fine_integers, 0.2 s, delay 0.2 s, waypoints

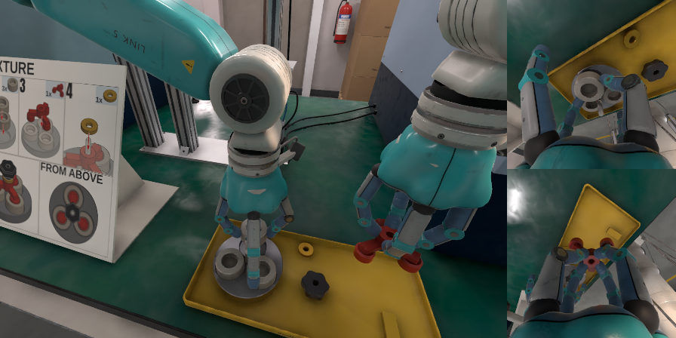R 349 -105 124, -1 0 -100, -95 31 1, 17, tips 0 -14 121, 14 0 121, 0 16 123, -16 0 123. L 373 60 56, 0 0 -100, 20 -98 0, 35, tips 0 25 122, 75 0 122, 0 -24 123, -75 0 122. Base. Head 12 36. Camera 162 17 331, 79 16 -59, 20 -98 0
34914,-10474,12447,18472,-25393,-109,1675,0,-1416,12138,1421,0,12150,0,1599,12276,-1597,0,12279,37336,6048,5595,-31233,-3134,-34,3506,0,2452,12250,7482,0,12211,0,-2393,12253,-7516,0,12162,0,0,0,2018,6306

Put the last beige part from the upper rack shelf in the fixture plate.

34915,-10468,12466,18472,-25393,-109,202,-100,999,10434,-1837,200,9638,-300,-2401,8375,2397,200,8383,36809,6082,4365,-31206,-3135,-393,1905,0,1047,11679,7490,0,12205,0,-269,11305,-7524,0,12155,-9,2,-8,1948,6296
